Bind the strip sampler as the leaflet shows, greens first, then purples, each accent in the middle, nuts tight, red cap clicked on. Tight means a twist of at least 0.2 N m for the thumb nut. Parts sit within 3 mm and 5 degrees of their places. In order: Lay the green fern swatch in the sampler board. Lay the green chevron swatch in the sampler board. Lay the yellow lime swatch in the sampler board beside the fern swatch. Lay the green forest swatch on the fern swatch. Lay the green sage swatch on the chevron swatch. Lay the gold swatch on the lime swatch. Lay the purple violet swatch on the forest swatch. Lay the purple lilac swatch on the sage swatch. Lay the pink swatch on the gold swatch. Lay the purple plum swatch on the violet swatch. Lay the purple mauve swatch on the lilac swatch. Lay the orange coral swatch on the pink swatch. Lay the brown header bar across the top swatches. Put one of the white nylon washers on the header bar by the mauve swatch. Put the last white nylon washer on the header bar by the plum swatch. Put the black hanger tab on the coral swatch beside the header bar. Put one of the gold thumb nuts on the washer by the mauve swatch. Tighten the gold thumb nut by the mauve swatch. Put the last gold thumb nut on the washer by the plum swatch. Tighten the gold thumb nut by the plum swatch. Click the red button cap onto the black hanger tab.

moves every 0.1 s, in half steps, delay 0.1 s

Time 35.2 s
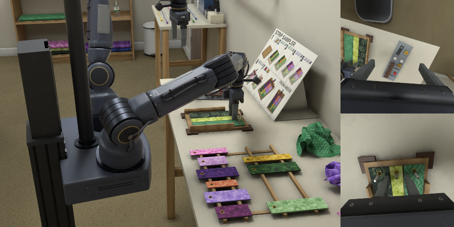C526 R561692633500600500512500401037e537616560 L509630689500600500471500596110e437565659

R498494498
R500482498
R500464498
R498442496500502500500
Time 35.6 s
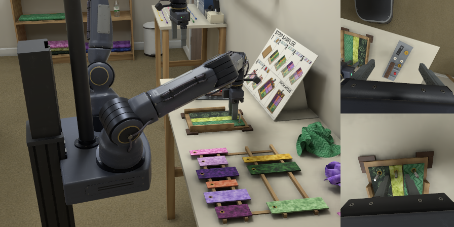C526 R561690633500600500512500401037e536615560 L509630689500600500471500596110e437565659

R499426490500510500523
R502434460500538500500
R504454423500570500500
R508480395500596500500e497452410
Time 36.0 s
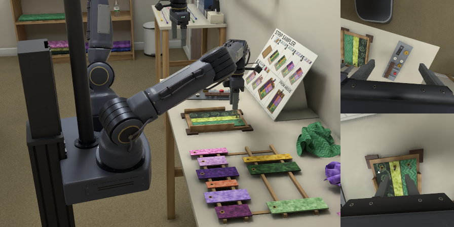C526 R562676626500600500486500401049e534605553 L509630689500600500471500596110e437565659

R507498389502604500500e493456408
R509506385500610502500e487460411
R509506385500612502500
R507506387500608500500
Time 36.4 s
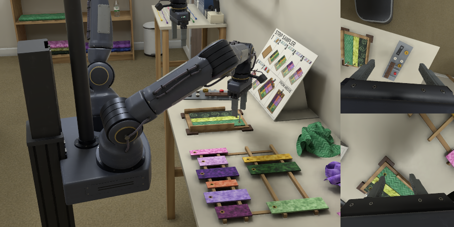C526 R563677606500600500428500430060e531596535 L509630689500600500471500596110e437565659

R507504387500608500500
R507504385500610500500
R509506387500608502500
R509506387500608502500
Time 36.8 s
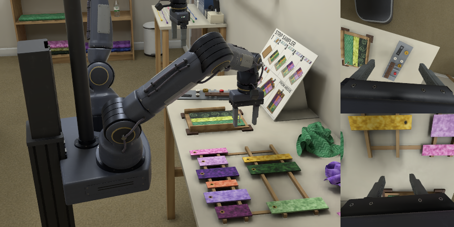C526 R565678583501600500400501501060e523587521 L509630689500600500471500596110e437565659

R507506389500608500500e463476455
R507506389498608500500
R507506391500606500500
R508504395500600500500
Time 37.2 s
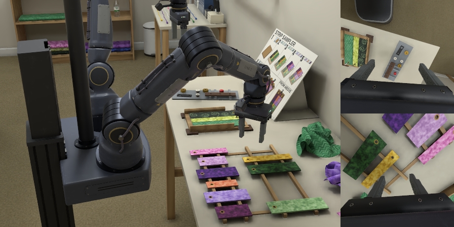C526 R567680560500600500428500569060e515582513 L509630689500600500471500596110e437565659

R505506405500590500500
R505516425500572500500
R503528447500552500500
R501532470500528500500
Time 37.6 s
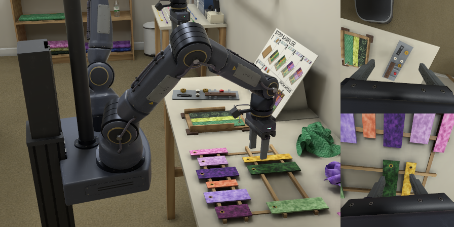C526 R568682542500600500479500598060e511580510 L509630689500600500471500596110e437565659

R499526488500512500500
R498514498
hold
hold
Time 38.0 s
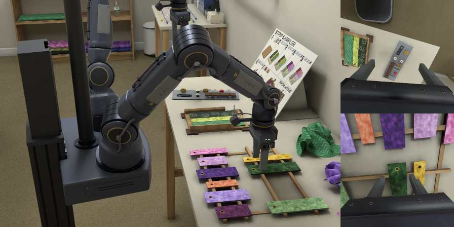C526 R569687540500600500488500599060e513582510 L509630689500600500471500596110e437565659

hold
hold
hold
R498498502
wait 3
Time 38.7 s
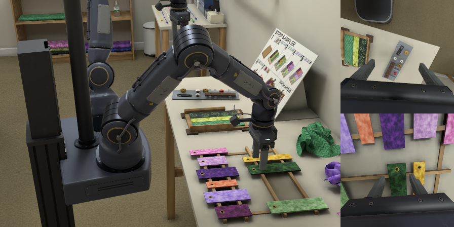C526 R569687540500600500488500599060e513582510 L509630689500600500471500596110e437565659

R500514500
R502528500
R500532500
R498524500
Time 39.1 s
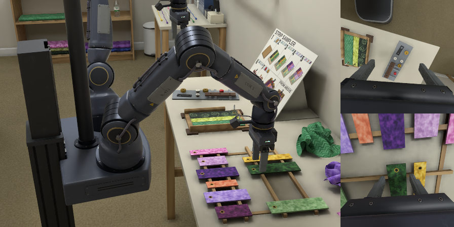C526 R569691540500600500488500599060e515583510 L509630689500600500471500596110e437565659

R498512500
hold
hold
R498498498500500500486
hold
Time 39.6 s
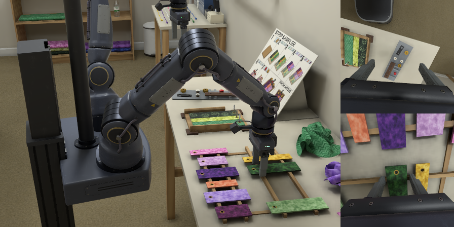C526 R569693540500600500488500599060e516584510 L509630689500600500471500596110e437565659

hold
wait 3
R498498500500500500495
R498488500
R498476500
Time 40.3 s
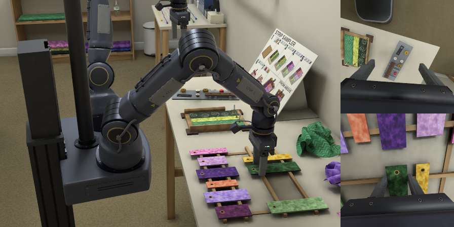C526 R569693540500600500488500599050e516584510 L509630689500600500471500596110e437565659

R498460500
R498450500
R500448500
R500454500
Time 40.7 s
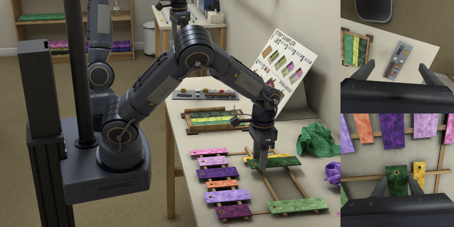C526 R569685540500600500488500599050e511580510 L509630689500600500471500596110e437565659

R498464500
R498476498
R498488498
hold
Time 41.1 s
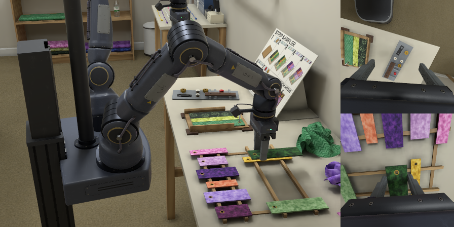C526 R569678540500600500488500599050e509579510 L509630689500600500471500596110e437565659

R498498500
hold
R498498502
R497498512500490500500e508506497
R497498526500476500500
R495498547500458500500
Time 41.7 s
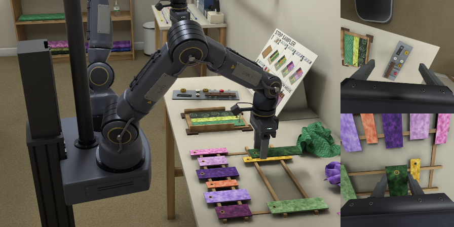C526 R569678542500600500483500599050e510579509 L509630689500600500471500596110e437565659

R493498569500442500500
R491498587500424500500
R488498600500412498500
R486498606500408498500
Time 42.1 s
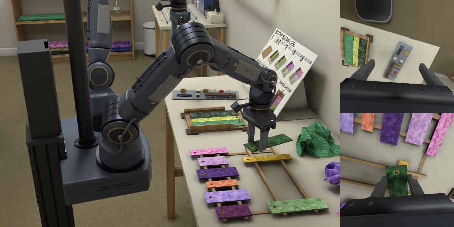C526 R568678557500600500442500581050e515582514 L509630689500600500471500596110e437565659

R487498608500408500500
R489498610500406500500
R489498610500404500500e547538548
R489498610502404500500
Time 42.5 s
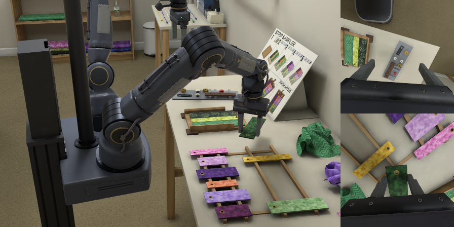C526 R565678582500600499402500519050e524588523 L509630689500600500471500596110e437565659

R488498606502408500500
R489498610500406500500
R489498608500406498500
R489498608502404498500
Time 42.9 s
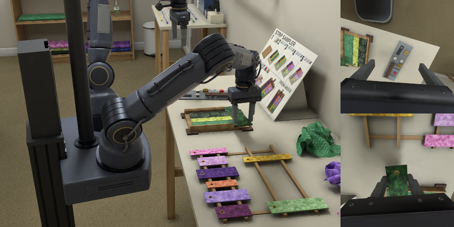C526 R563678602500600500407499462050e531596537 L509630689500600500471500596110e437565659

R489498608502404500500
R489498608500406500500
R487498608500406500500e509554592
R488498598502414498500e501548586
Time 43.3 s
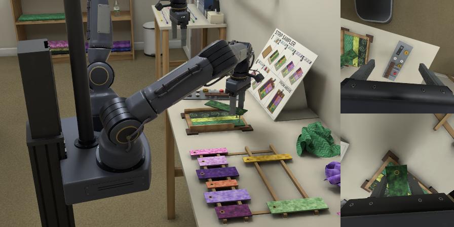C526 R561678627500600499459499409050e534606554 L509630689500600500471500596110e437565659

R491500587502422498500e494546583
R493502573502434498500
R493508555502450500500
R495516531502470500500
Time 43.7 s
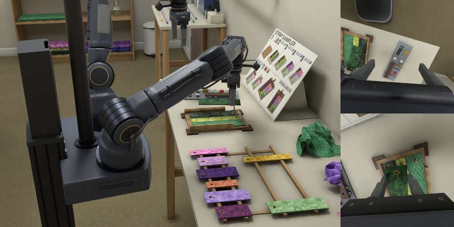C526 R560679642500600500505500400050e532614569 L509630689500600500471500596110e437565659

R497520512
R500514500
R500504496500500500500
hold
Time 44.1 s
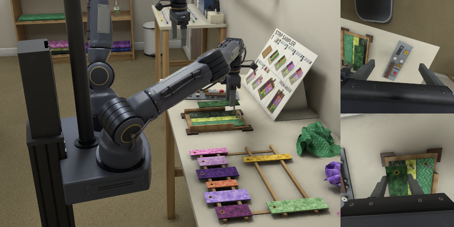C526 R559682644500600500511500401050e532616571 L509630689500600500471500596110e437565659

hold
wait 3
R500498496
hold
hold
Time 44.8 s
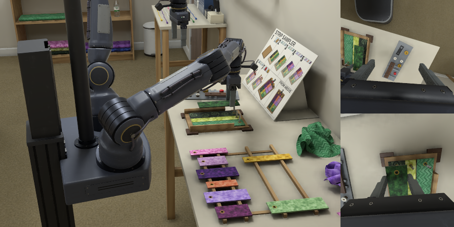C526 R560682644500600500511500401050e532615571 L509630689500600500471500596110e437565659

R498498496
hold
R498500498
R498504498
R498508498
R500510498
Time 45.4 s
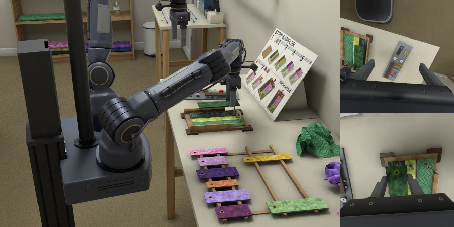C526 R559682644500600500511500401050e532616570 L509630689500600500471500596110e437565659

R500514498
R500520498
R498526496
R498532496
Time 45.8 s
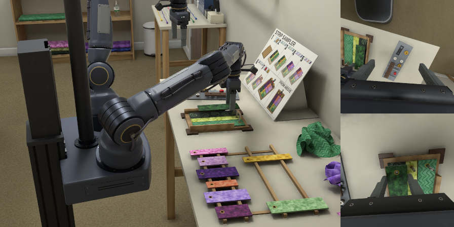C526 R559688644500600500511500401050e533618571 L509630689500600500471500596110e437565659

R498530498
R500522498
R500512498500500500514
R500504498500500500506
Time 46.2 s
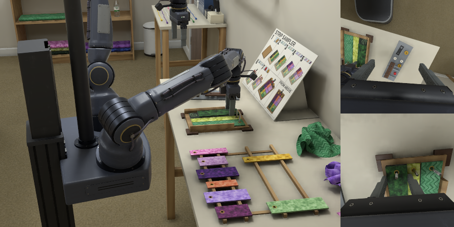C526 R560692644500600500511500401050e533620571 L509630689500600500471500596110e437565659

R498500498
hold
hold
hold
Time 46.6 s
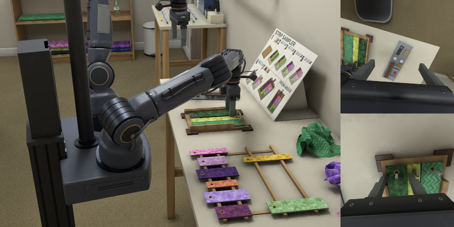C526 R560692644500600500511500401056e533620571 L509630689500600500471500596110e437565659

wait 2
R498482498
R498464498
R500440496
R501426488500504500504
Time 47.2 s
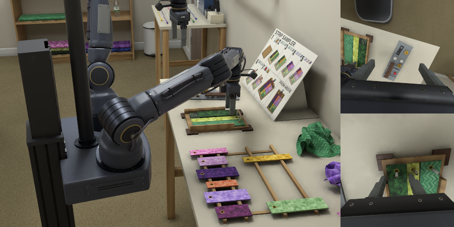C526 R560686644500600500511500401056e532617571 L509630689500600500471500596110e437565659

R502430456500526500500e504460455
R506450417500548500500
R512474382500568500500
R513494368500576500500
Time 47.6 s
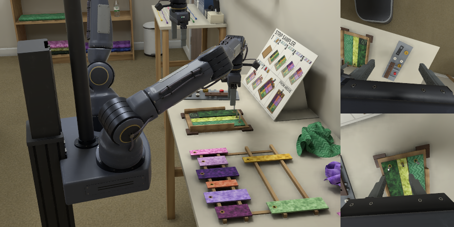C526 R561675633500600500488500401059e534607556 L509630689500600500471500596110e437565659

R512504362500580500500
R510504362500578502500
R512504358500580502500e481460391
R512504362500580500500e474464402
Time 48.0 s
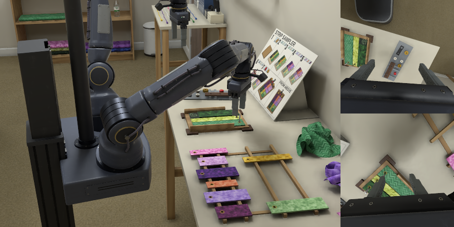C526 R563676605500600500437501422060e531597533 L509630689500600500471500596110e437565659

R511504364500580500500
R511504366500580500500
R511504366500578502500
R513504366498578502500
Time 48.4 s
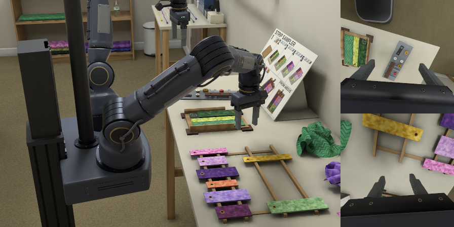C526 R566677578501600501405501469060e523589515 L509630689500600500471500596110e437565659

R512504362498580502500
R513504364500580500500
R512504362500580500500
R511504366500578500500e462488458
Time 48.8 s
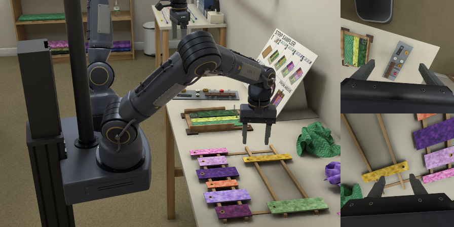C526 R569679547500600500405500531060e513583505 L509630689500600500471500596110e437565659

R511504364500580500500e466492461
R513504364500580500500e471496469
R512504362498580500500e477498474
R511504368498578500500
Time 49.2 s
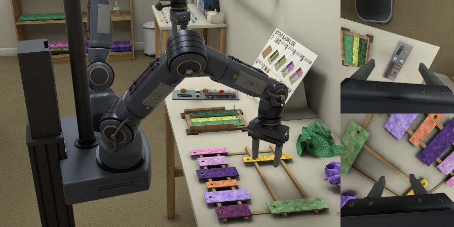C526 R572680522500600501432500574060e507582498 L509630689500600500471500596110e437565659

R510502378500572500500
R509504389500566500500
R507516413500550500500
R504528439498536500500
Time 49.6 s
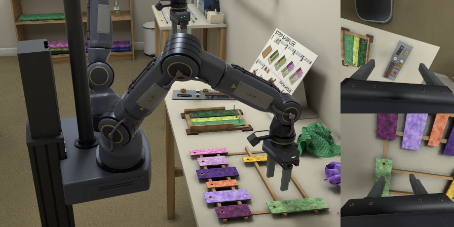C526 R574681498500600500476500597060e506584494 L509630689500600500471500596110e437565659

R501530468498520500500
R501526486
R500514498500502498500
R498504500
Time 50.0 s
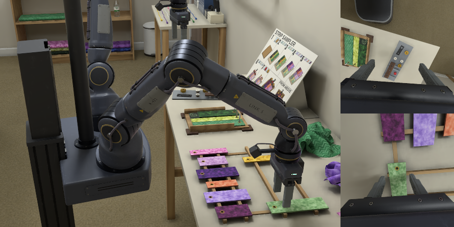C526 R575687491500600500488500599060e508587493 L509630689500600500471500596110e437565659

hold
hold
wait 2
R498498502
R498498504
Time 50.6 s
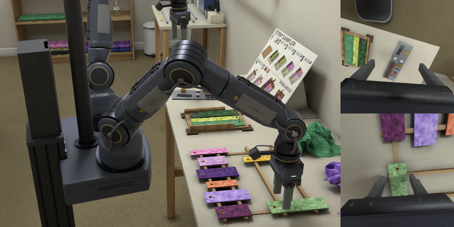C526 R575687491500600500489500599060e508586493 L509630689500600500471500596110e437565659

hold
hold
hold
R498514500
R498526500
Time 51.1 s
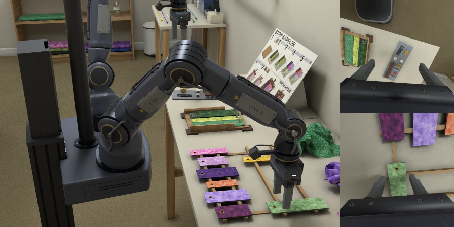C526 R575688492500600500488500599060e508587493 L509630689500600500471500596110e437565659

R498532500
R498522498
R496514500
R498504500
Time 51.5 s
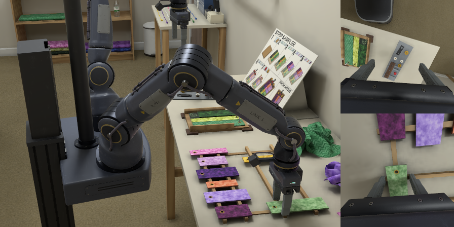C526 R575693492500600500489500599060e510589492 L509630689500600500471500596110e437565659

hold
R498498500500498500486
R498498500
R498498500500500500500
hold
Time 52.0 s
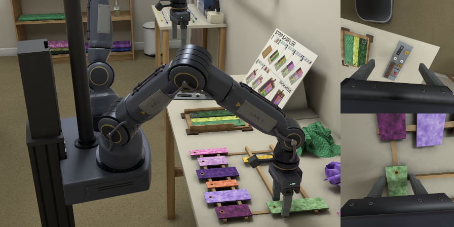C526 R575693492500600500488500599060e510589492 L509630689500600500471500596110e437565659

hold
hold
R498496500
R498486500500500500495
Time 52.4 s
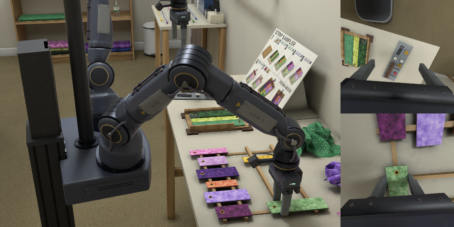C526 R575693492500600500488500599050e510589492 L509630689500600500471500596110e437565659

R498474500
R498460500
R498450500
R500446500
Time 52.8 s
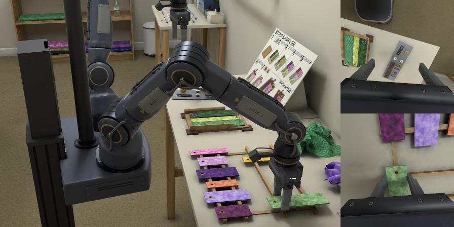C526 R575686492500600500488500599050e508586493 L509630689500600500471500596110e437565659

R498452500
R498466500
R498476500
R498488500
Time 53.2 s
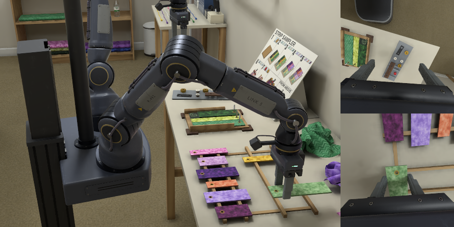C526 R575679492500600500488500599050e505583494 L509630689500600500471500596110e437565659

R498494500
hold
hold
R496498517500488500500
R494498537500476500500
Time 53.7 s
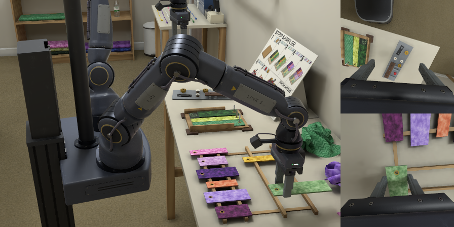C526 R575678493500600500485500599050e505583495 L509630689500600500471500596110e437565659

R492498565500458500500e498496504
R491498587500442500500
R487498610500424500500
R487498628500412500500
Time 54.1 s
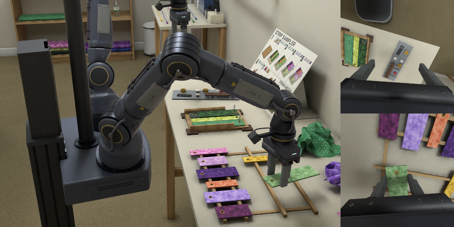C526 R573678510500600500448500586050e505582497 L509630689500600500471500596110e437565659

R485498636500408500500
R485498636502408500500
R484496638502406500500
R484496638500406500500e541520528
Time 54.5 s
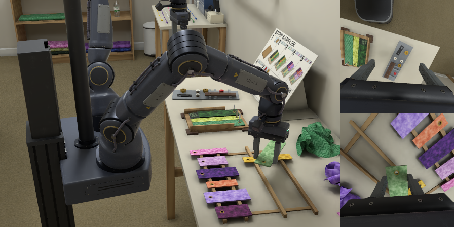C526 R570678538500600500406500535050e511583502 L509630689500600500471500596110e437565659

R485498636500406500500
R486498638502406500500
R485498634502408500500
R484496638502406498500
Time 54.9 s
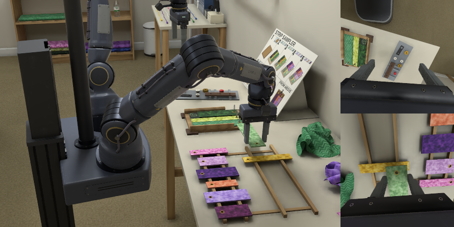C526 R567678569499600500408499461050e521588511 L509630689500600500471500596110e437565659

R485498636502406498500
R485498636500406500500
R485498636500406500500
R484498638500406500500e543552594
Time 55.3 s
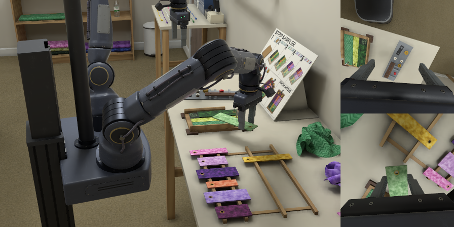C526 R565678594500600500444499417050e531596527 L509630689500600500471500596110e437565659

R485498628502412498500e533550593
R487500614502422498500e521544590
R491502589502438500500e511538575
R491506571500450500500
